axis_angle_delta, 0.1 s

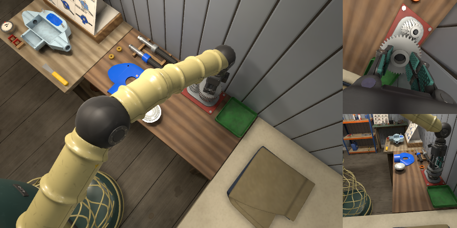R 979 -262 130, 0 0 -100, 96 27 0, 44. Camera 539 -384 1030, 24 19 -95, 63 -78 0

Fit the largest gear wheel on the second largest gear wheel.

position: 0.0 0.0 0.0; gripper: 3.4
